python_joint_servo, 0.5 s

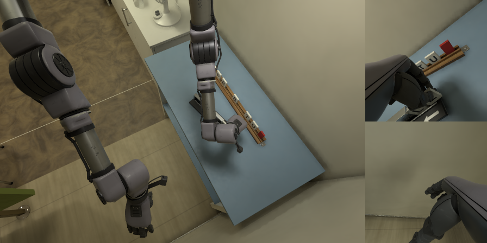R joints 55 -22 4 136 30 -134, 618 76 210, 0 0 -100, 100 0 0, 96, tips 15 -12 123, 26 105 124, 5 106 125, -16 106 122, -40 102 103. L joints 5 9 52 -19 -87 131, 273 447 72, -11 -4 -99, 64 -77 -4, 2, tips 15 -37 124, 21 -54 125, 5 -53 124, -12 -43 55, -28 -40 51. Torso joints 803. Base. Camera 571 204 939, -38 -1 -93, 1 100 -1
right.servo_j([0.957, -0.376, 0.069, 2.379, 0.531, -2.333])
right.gripper.move(0.096)
right.move_thumb(0.015, -0.012, 0.123)
right.move_index(0.026, 0.105, 0.124)
right.move_middle(0.005, 0.106, 0.125)
right.move_ring(-0.016, 0.106, 0.122)
right.move_little(-0.040, 0.102, 0.103)
left.servo_j([0.083, 0.153, 0.906, -0.325, -1.510, 2.283])
left.gripper.move(0.002)
left.move_thumb(0.015, -0.037, 0.124)
left.move_index(0.021, -0.054, 0.125)
left.move_middle(0.005, -0.053, 0.124)
left.move_ring(-0.012, -0.043, 0.055)
left.move_little(-0.028, -0.040, 0.051)
torso.move(0.803)
base.move(0.000, 0.000, 0.000)

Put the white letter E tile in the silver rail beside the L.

right.servo_j([0.957, -0.376, 0.069, 2.380, 0.531, -2.333])
left.servo_j([0.065, 0.139, 0.914, -0.337, -1.502, 2.298])
left.gripper.move(0.000)
left.move_thumb(0.019, -0.065, 0.110)
left.move_index(0.020, -0.038, 0.117)
left.move_middle(0.005, -0.040, 0.117)
left.move_ring(-0.012, -0.042, 0.056)
left.move_little(-0.027, -0.040, 0.051)
